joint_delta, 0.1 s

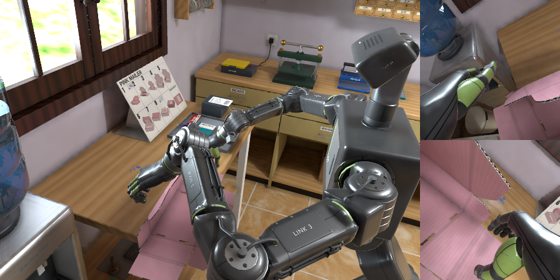R joints 60 55 -76 111 43 -56 56, 509 -197 886, 3 9 -100, 99 16 4, 69, tips 16 5 124, 21 89 126, 4 89 125, -12 90 122, -27 91 109. L joints 85 50 -73 110 63 -84 66, 519 191 1046, -6 -10 -99, -99 -11 7, 0, tips 65 -95 80, 23 -80 105, 5 -84 111, -13 -79 106, -31 -69 91. Torso joints 437. Base. Camera 219 821 1644, 22 -83 -52, -96 -29 5

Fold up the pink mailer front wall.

R501502484527477502455501t500500500i500500500m500500500r500500500l500502499 L484562504546494548419501t500500500i501500501m500499500r500500500 B500500500
